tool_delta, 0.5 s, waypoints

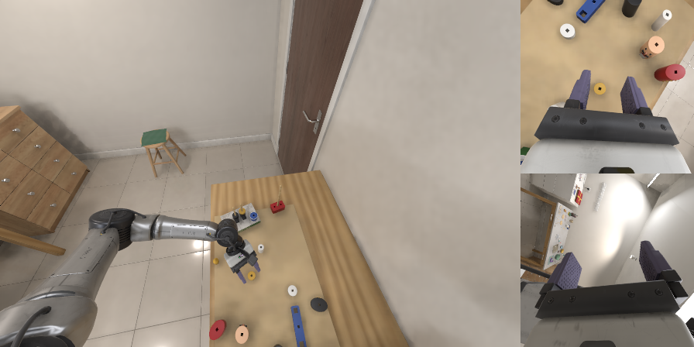R 83 -156 -465, -81 20 -56, 15 -84 -52, 94. L -39 706 116, 42 70 -57, -81 0 -59, 50. Base. Head 25 51. Camera 832, 0 78 63, 100 0 0

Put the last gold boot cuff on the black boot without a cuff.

R500500500 L437492569502499498500 B500500500
